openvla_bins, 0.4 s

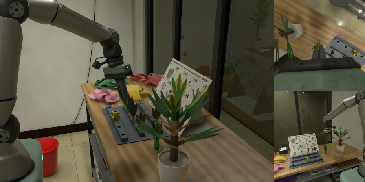R -52 15 1138, 23 95 22, -74 2 68, 2. Base. Camera 703, -2 -93 -37

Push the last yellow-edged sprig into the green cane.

148 112 57 115 100 95 0 128 128 128
